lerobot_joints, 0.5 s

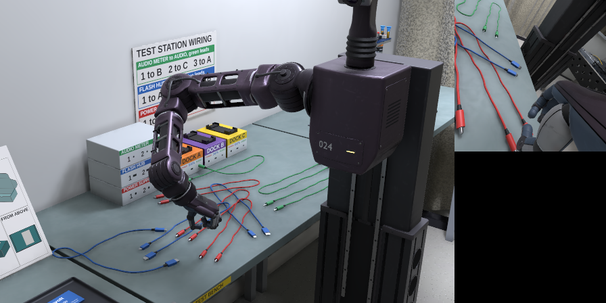R joints 49 79 -83 114 104 -77 -110, 239 -294 920, -6 -7 -100, -75 66 0, 4, tips 14 26 90, 15 50 91, 6 36 62, -9 34 55, -18 33 49. Torso joints 772. Base. Camera 1205 555 1642, -72 -58 -37, -63 78 1
{"j1.pos": 48.6, "j2.pos": 78.8, "j3.pos": -83.3, "j4.pos": 113.5, "j5.pos": 103.9, "j6.pos": -77.2, "j7.pos": -109.9, "grip.pos": 5, "thumb_x.pos": 14.3, "thumb_y.pos": 26.2, "thumb_z.pos": 89.9, "index_x.pos": 15.2, "index_y.pos": 49.9, "index_z.pos": 91.1, "middle_x.pos": 5.7, "middle_y.pos": 36.2, "middle_z.pos": 61.6, "ring_x.pos": -8.5, "ring_y.pos": 33.5, "ring_z.pos": 54.7, "little_x.pos": -17.8, "little_y.pos": 32.9, "little_z.pos": 49.2, "t1.pos": 771.6, "forward.pos": 0.0, "left.pos": 0.0, "turn_left.pos": 0.0}

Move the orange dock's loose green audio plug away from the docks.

{"j1.pos": 42.0, "j2.pos": 91.7, "j3.pos": -87.7, "j4.pos": 117.5, "j5.pos": 93.1, "j6.pos": -80.0, "j7.pos": -126.9, "grip.pos": 0, "thumb_x.pos": 14.3, "thumb_y.pos": 30.8, "thumb_z.pos": 90.4, "index_x.pos": 15.3, "index_y.pos": 46.4, "index_z.pos": 91.0, "middle_x.pos": 5.7, "middle_y.pos": 36.3, "middle_z.pos": 62.8, "ring_x.pos": -8.6, "ring_y.pos": 33.1, "ring_z.pos": 55.4, "little_x.pos": -18.1, "little_y.pos": 33.0, "little_z.pos": 49.9, "t1.pos": 771.6, "forward.pos": 0.0, "left.pos": 0.0, "turn_left.pos": 0.0}
